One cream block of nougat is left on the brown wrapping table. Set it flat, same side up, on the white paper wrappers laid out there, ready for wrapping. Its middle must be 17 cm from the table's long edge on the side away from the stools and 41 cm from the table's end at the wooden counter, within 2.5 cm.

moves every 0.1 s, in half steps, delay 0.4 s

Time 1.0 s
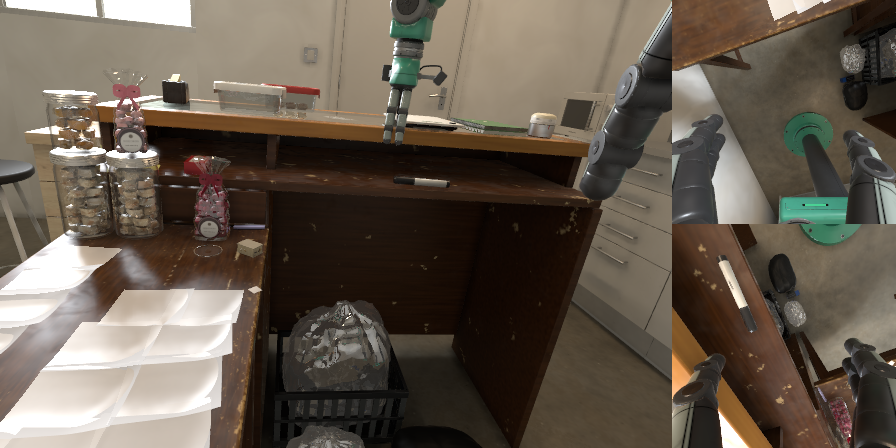C520 R537524457501600500473501404126t500425646i512574647m488574647e590439428 L533511283500600498524502597126t500575645i512426647m488426647e591413276

hold
R486506492502504507500t500506500i500494500m500494500
R467514480503510514500t500512500i500489500m500489500
R448524465503514520500i500489500m500489500
R435530453505516524500t500510499i500490499m500490499
R426532447506516525500t500507500i500489500m500489500
R420536447506516522500t500506500i500489500m500489500
R418534447505518524500t500505500i500488500m500488500
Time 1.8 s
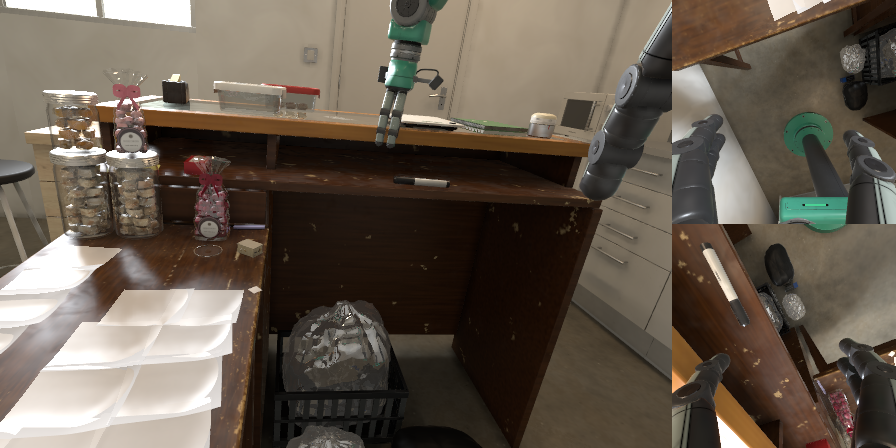C520 R532526454494600502468500405115t500433646i512566647m488566647e590439427 L533511283500600498524502597126t500575645i512426647m488426647e591413277

R418532447506518525500t500506500i500489500m500489500
R419532446506516525500t500507500i500489500m500489500
R418536445506516525500t500508500i500488500m500488500
R418536445505516527500t500509500i500489500m500489500
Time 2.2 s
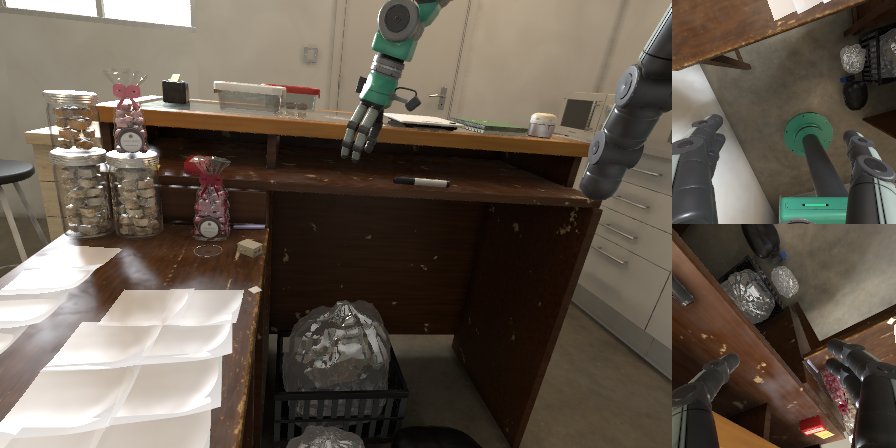C520 R515534444479597508457498410094t500442646i512553647m488553647e585441419 L533511283500600498524502597126t500575645i512426647m488426647e591413277

R418536447505516527500t500509500i500495500m500495500
R418536450506516525500t500509500i500496500m500496500
R419540452506516525500t500509500
R422542454506514525500t500500499
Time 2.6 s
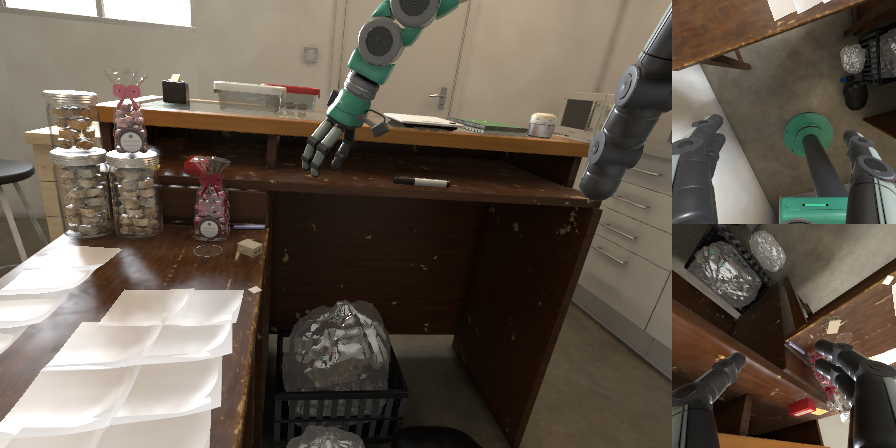C520 R497541432464592516447494416073t500450646i512540647m488540647e577448408 L533511283500600498524502597126t500575645i512426647m488426647e591413277

R426550453506514525500t500505499i500494499m500494499
R441558461506516525500t500503500i500499500m500499500
R462558473505516527500t500505500i500497500m500497500
R481548485502510521500i500502500m500502500
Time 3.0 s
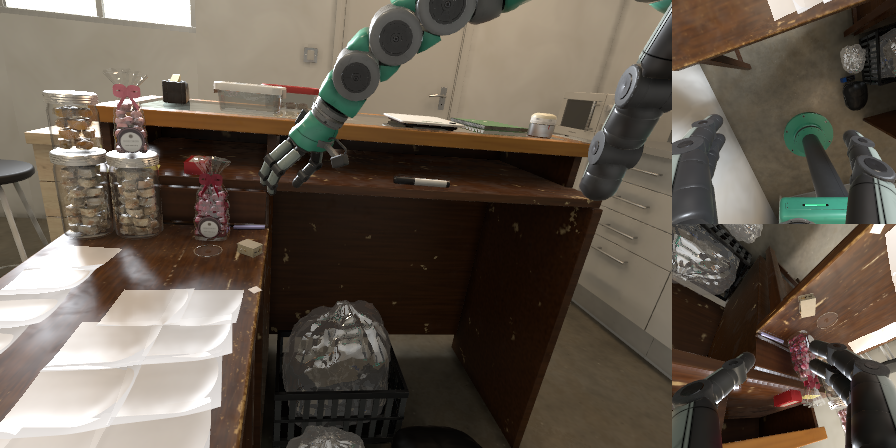C520 R480549422452584525438488422057t500460646i512535647m488535647e568458396 L533511283500600498524502597126t500575645i512426647m488426647e591413277

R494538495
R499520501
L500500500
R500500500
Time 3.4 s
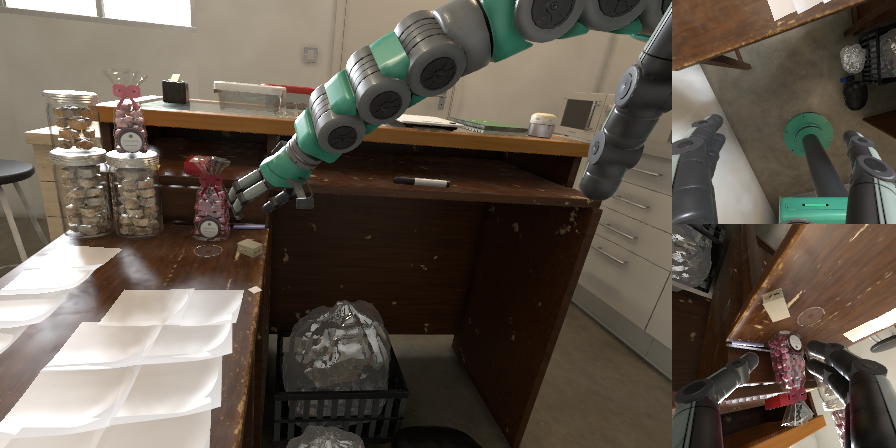C520 R469561415442574535432480429051t500464645i512532647m488532647e561474386 L533511283500600498524502597126t500575645i512426647m488426647e591413277

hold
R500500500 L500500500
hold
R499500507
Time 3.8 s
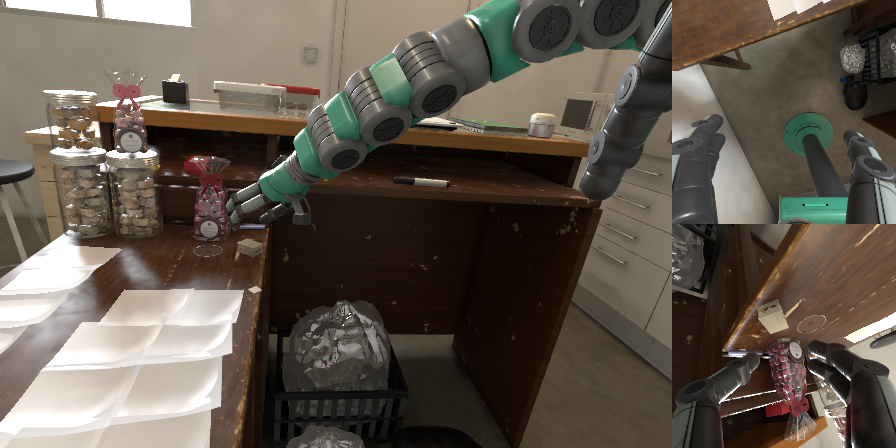C520 R468564415441573535432479429052t500464645i512534646m488534646e561480385 L533511283500600499524502597126t500575645i512426647m488426647e591413277

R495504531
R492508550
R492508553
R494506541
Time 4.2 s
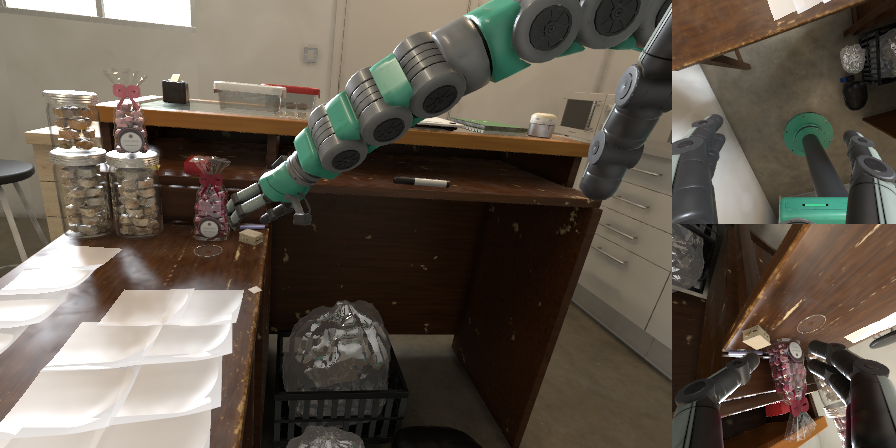C520 R468564415440572535433479429052t500464645i512534646m488534646e561480385 L533511283500600499524502597126t500575645i512426647m488426647e591413276

R498506531
R499504521
hold
hold
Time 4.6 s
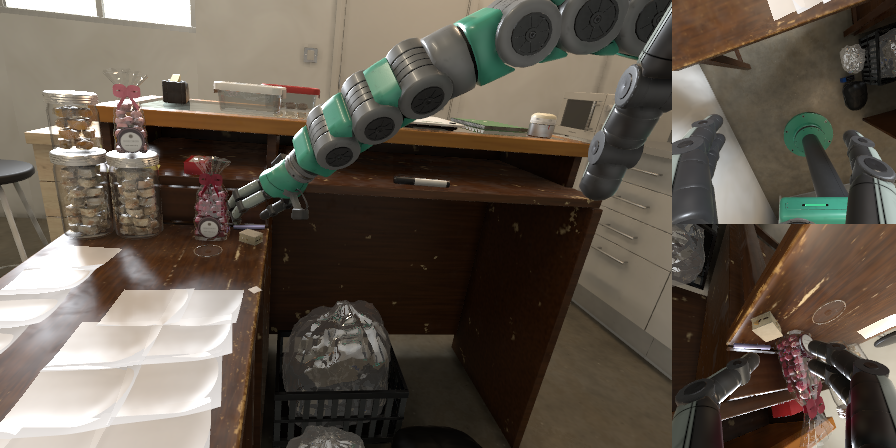C520 R467565424441573535433479429052t500464645i512534646m488534646e560481392 L533511283500600499524502597126t500575645i512426647m488426647e591413276

hold
R500502500
hold
R500502500
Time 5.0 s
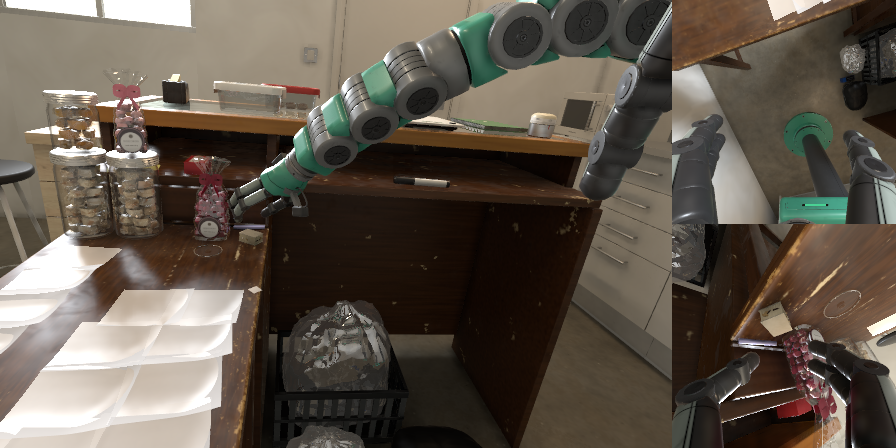C520 R466566428440572535433478429052t500464645i512534646m488534646e560482396 L533511283500600499524502597126t500575645i512426647m488426647e591413276

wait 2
R500520500500498500500
R501538501500496500500
R503542503500494500500
R503534503500494500500
R502522504500496500500
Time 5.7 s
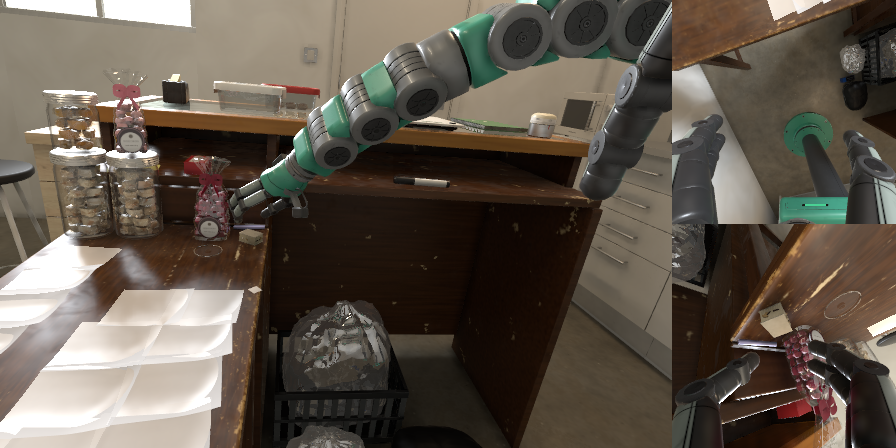C520 R466566428440572535433478429052t500464645i512534646m488534646e560482396 L533511283500600499524502597126t500575645i512426647m488426647e591413277

R501514501
hold
hold
hold
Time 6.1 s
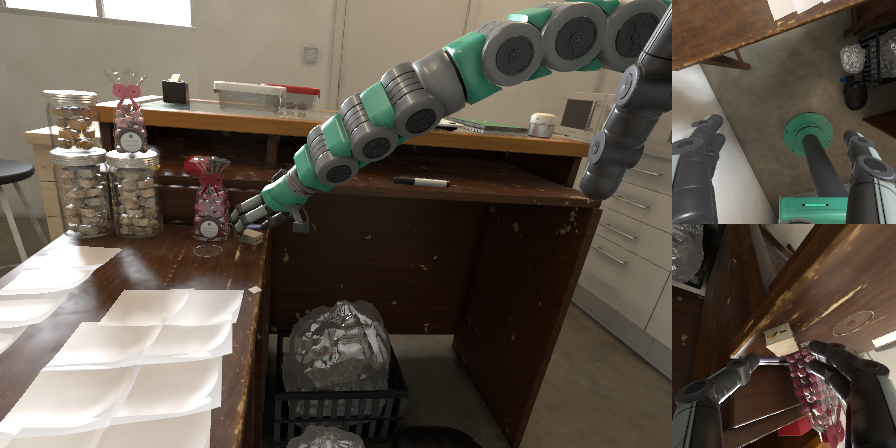C520 R467574428439573533435479427052t500464645i512534646m488534646e559488398 L533511283500600499524502597126t500575645i512426647m488426647e591413276

Rt500501500i500491501
Rt500512501
Ri500491501
Ri500490500
Rt500505500i500491499
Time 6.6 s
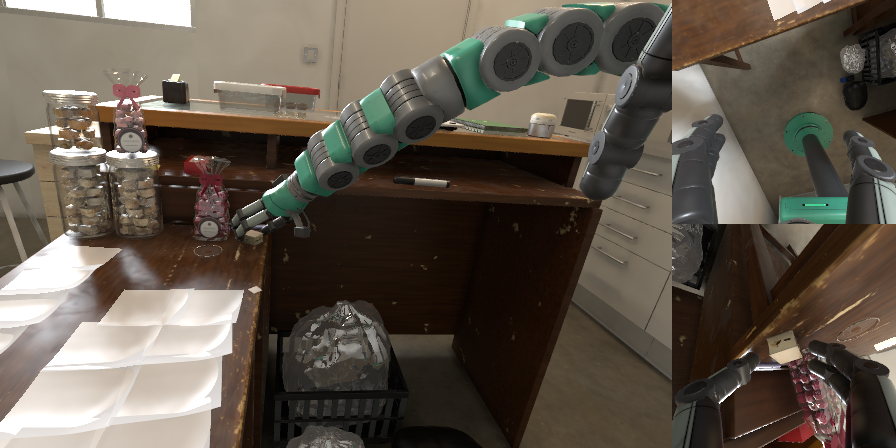C520 R467576429439572532436479426052t500465645i512534646m488534646e559489399 L533511283500600499524502597126t500575645i512426647m488426647e591413277

hold
hold
Rt500501500
Rt500504500i500497499
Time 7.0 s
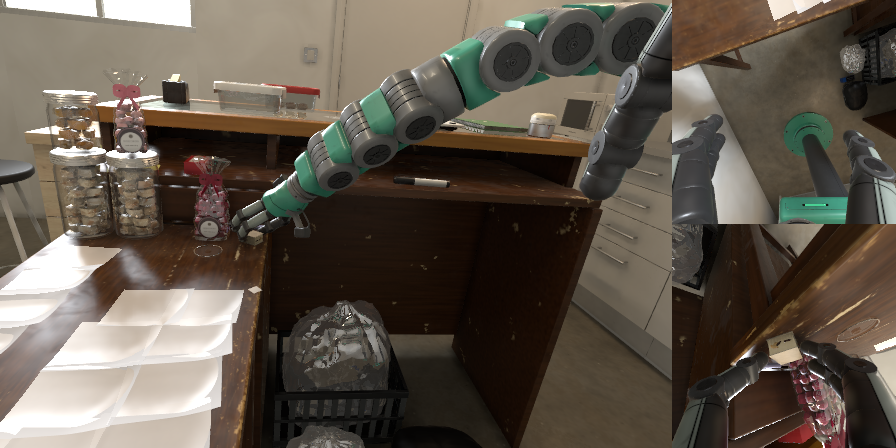C520 R467576428439573532436479426037t500475646i512525647m488534646e559489399 L533511283500600499524502597126t500575645i512426647m488426647e591413277

Rt500506500i500496499
Rt500507500i500495499
Rt500508499i500494499
Ri500493498
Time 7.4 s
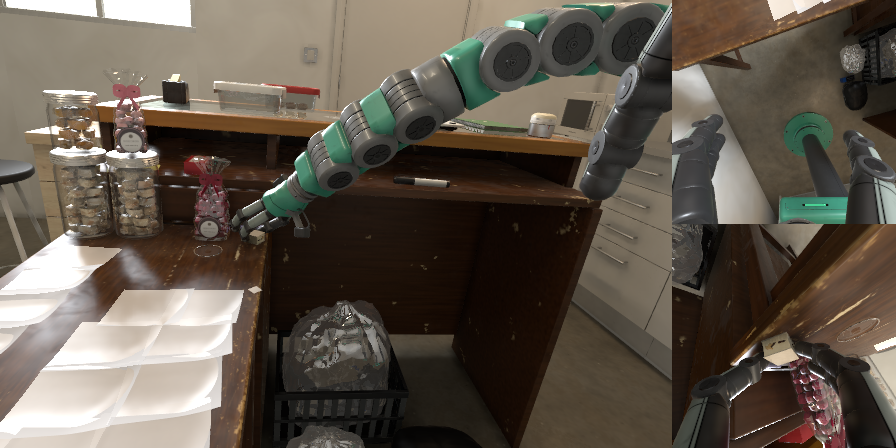C520 R467576429439573532436479426033t500477646i512519647m488534646e559489399 L533511283500600499524502597126t500575645i512426647m488426647e591413277

Ri500491498
hold
R499498501
hold
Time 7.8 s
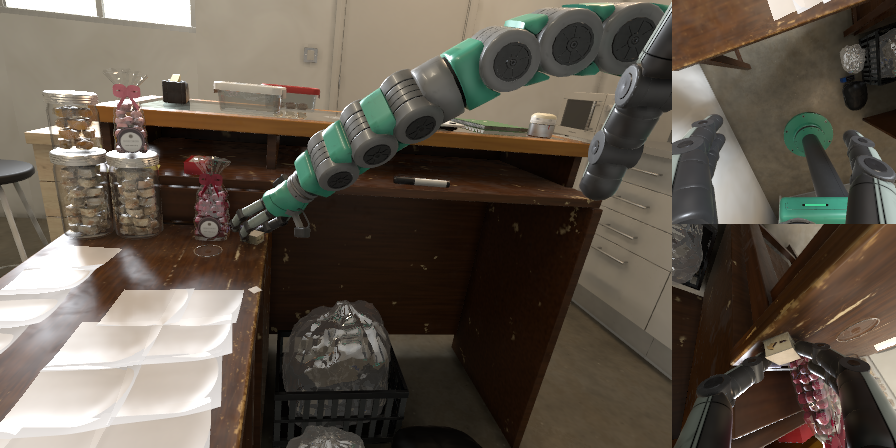C520 R467576429439573532436479426030t500480647i512520647m488534646e559489399 L533511283500600499524502597126t500575645i512426647m488426647e591413277

R500500500
hold
hold
R500486500
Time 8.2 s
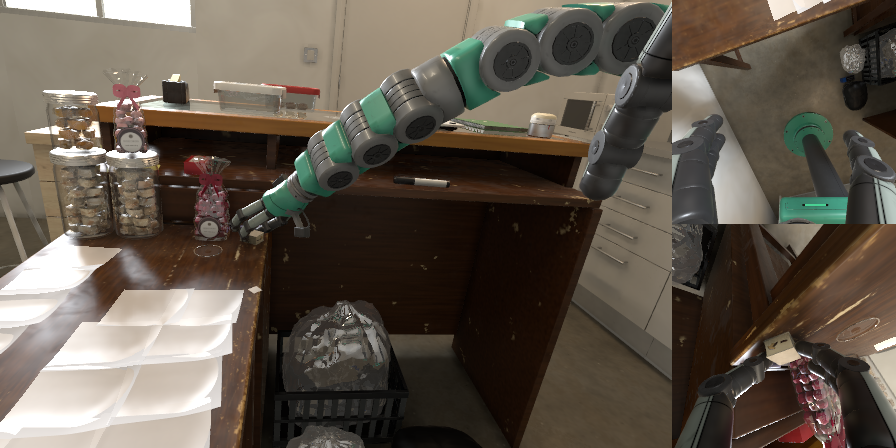C520 R467576429439573532436479426029t500481647i512520648m488534646e559489399 L533511283500600499524502597126t500575645i512426647m488426647e591413277

R500470500
R500460500
R500460500
R499474499
hold
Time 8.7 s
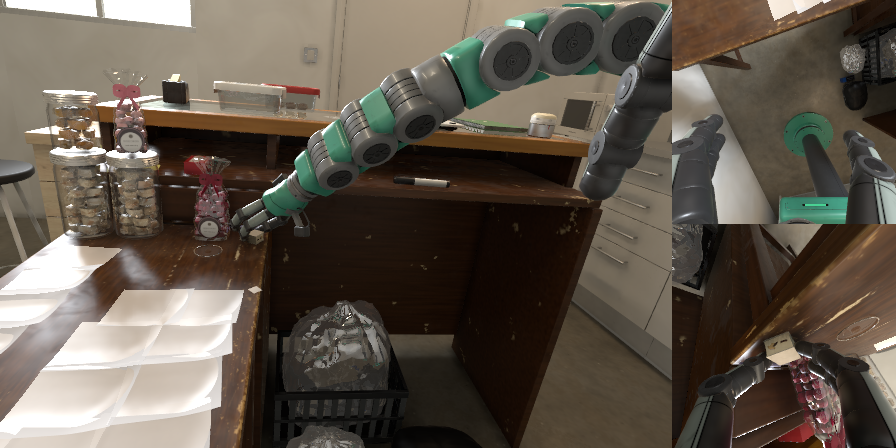C520 R467575429439573532436479426029t500481647i512520648m488534646e559489399 L533511283500600499524502597126t500575645i512426647m488426647e591413277

hold
hold
R492500473500494500500
R483500445500488500500
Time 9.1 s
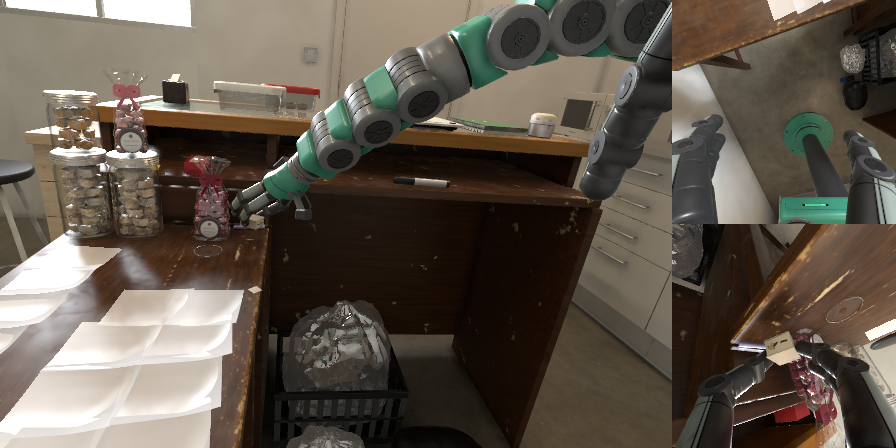C520 R467567429439572532436478426029t500481647i512520648m488534646e560482397 L533511283500600499524502597126t500575645i512426647m488426647e591413277

R473496417500484500500
R467494403500484500500
R464492395500486500500
R467494395500486500500
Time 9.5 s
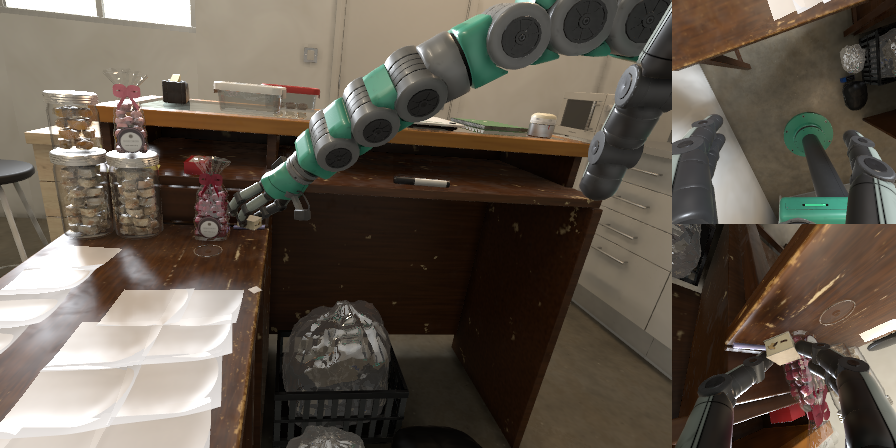C520 R465567425438573530438479425029t500481647i512520648m488534646e560482397 L533511283500600498524502597126t500575645i512426647m488426647e591413277

R465492394501484501500
R464490392500484503500
R467492392499486501500e485516445
R470494395500486500500
